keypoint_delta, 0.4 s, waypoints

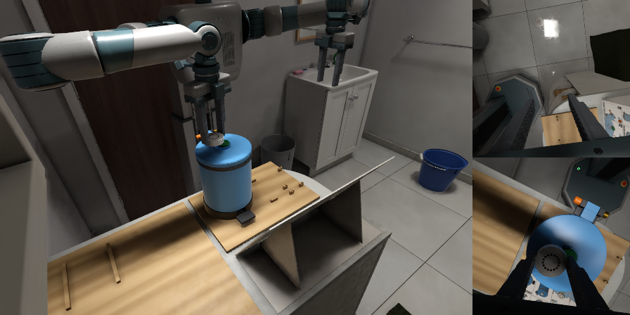R -84 355 646, -1 100 -1, 64 1 77, 55. L 328 307 947, 0 100 0, 53 0 -85, 60. Base. Camera 655, -3 56 83, 100 5 0

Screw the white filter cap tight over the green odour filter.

R521519523519500501483499502 L500500500 B500500500
